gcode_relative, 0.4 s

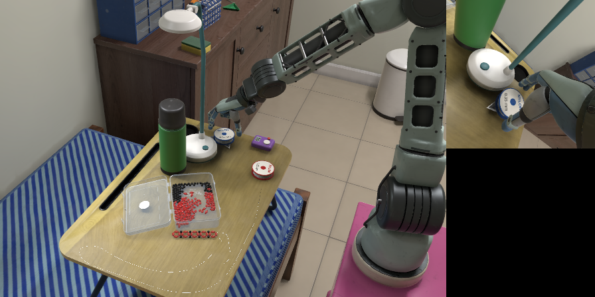R 783 -177 307, 0 0 -100, 100 0 0, 73, tips 13 -2 105, 20 83 106, 5 83 105, -8 34 55, -18 33 49. Camera 393 856 1109, 28 -73 -62, -92 -39 5

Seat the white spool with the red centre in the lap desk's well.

G91 G1 X-47.8 Y13.2 Z22.2 A0.0 B0.1 C9.4 S76.6
M100 (thumb) 0.0 -0.9 -0.2
M100 (index) 0.2 0.9 -0.2
M100 (middle) 0.0 0.9 0.0
